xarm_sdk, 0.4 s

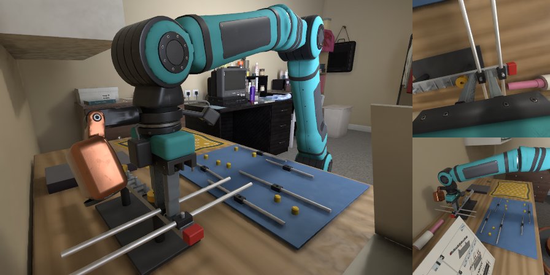R 910 -47 108, 0 0 -100, 19 98 0, 26. Base. Camera 1112 200 303, -75 -60 -27, -62 79 -3
arm.set_servo_cartesian([909.7, -47.2, 107.9, -180.0, -0.1, 169.0])
arm.set_gripper_position(199)
base.move(0.0, 0.0, 0.0)

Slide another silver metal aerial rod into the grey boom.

arm.set_servo_cartesian([909.6, -46.6, 115.3, -180.0, -0.1, 169.0])
base.move(-0.1, 0.0, 0.0)
